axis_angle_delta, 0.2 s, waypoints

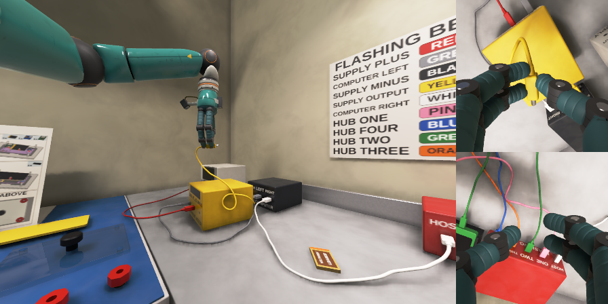R 447 -194 214, 0 0 -100, -21 98 0, 21, tips 0 -19 146, 12 19 147, -12 19 147. L 501 362 218, 0 0 -100, 88 47 0, 4, tips 0 11 145, 12 -10 146, -12 -11 146. Base. Head 36 0. Camera 172 53 191, 81 59 0, 59 -81 0

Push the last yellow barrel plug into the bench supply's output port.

right position: 0.0 0.0 0.0; gripper: 2.1; thumb: 0.0 0.0 0.0; index: 0.0 0.0 0.0; middle: 0.0 0.0 0.0
left position: 1.5 2.5 -0.4; rotation: 0.04 0.03 1.00 9.0; gripper: 0.0; thumb: 0.0 -1.8 -0.9; index: 0.0 1.3 -0.5; middle: 0.0 1.4 -0.5
base: 0.0 0.0 0.0
head: -0.1 0.0
